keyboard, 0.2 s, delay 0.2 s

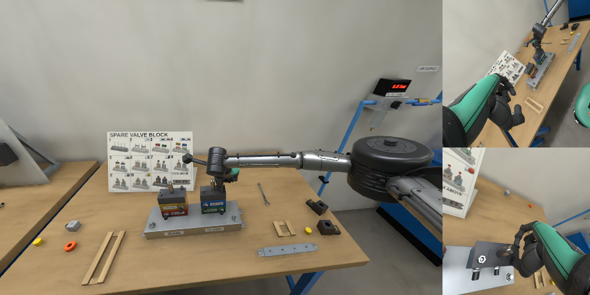R 9 439 432, 0 100 0, 33 0 94, 0, tips 18 36 106, 22 56 107, 7 44 63, -10 41 57, -22 41 52. L -354 155 116, 0 100 0, -40 0 -91, 12, tips 17 -28 106, 17 -67 108, 6 -44 74, -10 -40 66, -21 -39 59. Base. Camera 601, 0 52 85, 100 -1 0

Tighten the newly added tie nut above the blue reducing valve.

R> s1 q1 thumb 0 -8 4 index 1 9 5 middle 0 -1 1 ring 1 0 0 little 0 -1 0
